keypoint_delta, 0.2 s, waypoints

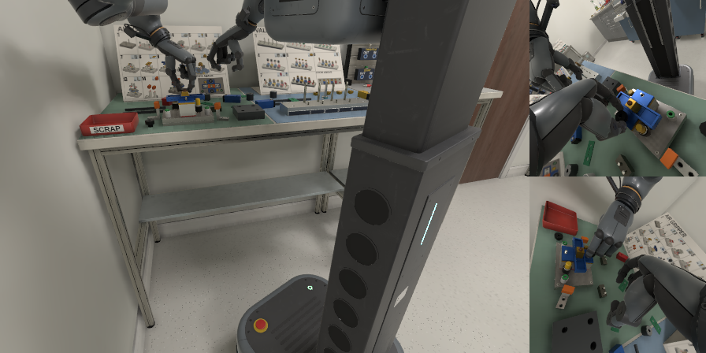R -119 117 917, -1 100 0, -92 -1 40, 21, tips 17 21 108, 26 72 109, 6 44 75, -13 40 67. L -251 159 871, 1 100 0, -99 1 11, 7, tips 16 -32 123, 25 -67 124, 6 -43 69, -13 -40 62. Base. Camera 1104, 0 48 88, 100 -1 0

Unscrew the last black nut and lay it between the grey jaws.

R500500499495500503503500499t500501500i500500500m500500500r500500500 L498500498508500492492500511t502488497i499512497m500500498r500500497 B500500500
